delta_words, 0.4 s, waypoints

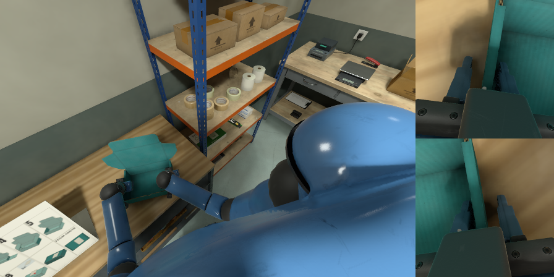R -202 846 358, -6 88 48, 97 -7 25, 36. L -448 847 297, -19 87 45, 97 9 25, 36. Base. Camera 871, 0 81 59, 100 0 0

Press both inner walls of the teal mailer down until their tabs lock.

R right 6 up 53 near 21 tipnear 1 tipleft 4 L right 9 up 45 near 17 tipaway 2 tipright 5 B501500500
